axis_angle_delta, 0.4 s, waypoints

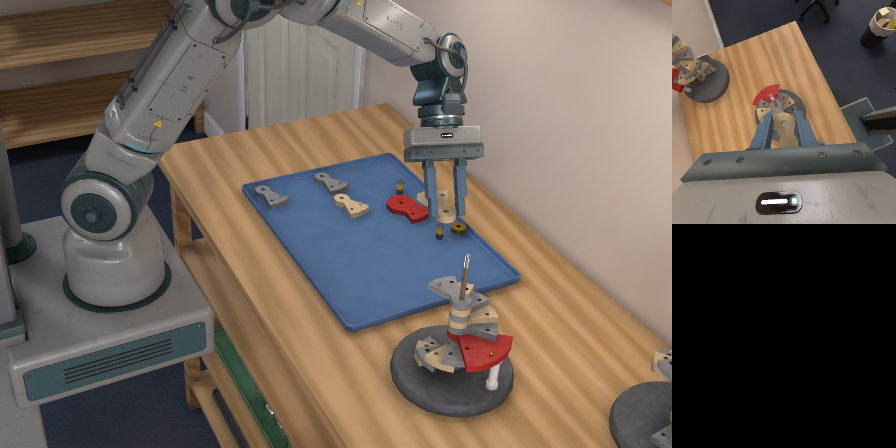R 511 -215 283, -19 -55 -82, -95 32 0, 30. Base. Camera -186 -1152 1024, 40 73 -56, 89 -46 3

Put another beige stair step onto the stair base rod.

position: 0.3 -3.7 -0.2; rotation: 0.00 -0.01 1.00 24.8; gripper: 2.1
base: 0.0 0.0 0.0
